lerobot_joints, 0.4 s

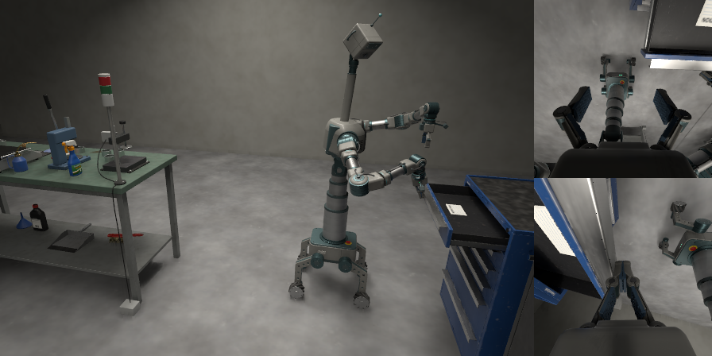R joints 25 69 -9 118 84 -86 120, 443 -360 41, 27 29 -92, -96 0 -29, 0. L joints 104 2 -66 73 92 -115 74, 486 -52 235, 0 0 -100, 0 -100 0, 96. Torso joints 305. Base. Camera 27 -2216 776, -21 91 -35, 97 23 1
{"right_j1.pos": 24.5, "right_j2.pos": 69.4, "right_j3.pos": -9.2, "right_j4.pos": 118.1, "right_j5.pos": 83.9, "right_j6.pos": -86.4, "right_j7.pos": 119.7, "right_grip.pos": 0, "left_j1.pos": 103.5, "left_j2.pos": 2.1, "left_j3.pos": -66.4, "left_j4.pos": 73.5, "left_j5.pos": 92.3, "left_j6.pos": -115.4, "left_j7.pos": 73.8, "left_grip.pos": 100, "t1.pos": 305.1, "forward.pos": 0.0, "left.pos": 0.0, "turn_left.pos": 0.0}

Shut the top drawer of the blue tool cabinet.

{"right_j1.pos": 39.1, "right_j2.pos": 57.0, "right_j3.pos": -18.9, "right_j4.pos": 105.0, "right_j5.pos": 72.2, "right_j6.pos": -84.8, "right_j7.pos": 112.1, "right_grip.pos": 0, "left_j1.pos": 103.5, "left_j2.pos": 2.1, "left_j3.pos": -66.4, "left_j4.pos": 73.4, "left_j5.pos": 92.3, "left_j6.pos": -115.4, "left_j7.pos": 73.7, "left_grip.pos": 100, "t1.pos": 305.1, "forward.pos": 0.2, "left.pos": -0.1, "turn_left.pos": 0.0}
